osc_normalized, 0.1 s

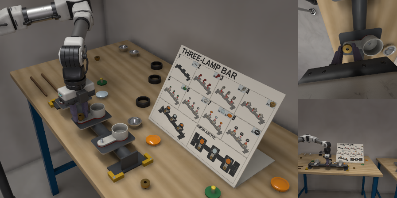R 399 -414 80, -1 1 -100, 100 9 -1, 28. Base. Camera 67 -1261 711, 50 68 -54, 80 -60 -1

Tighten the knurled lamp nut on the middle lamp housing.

[0.000, 0.000, 0.000, 0.000, -0.002, -0.026, 1.00, 0.000, 0.000, 0.000]
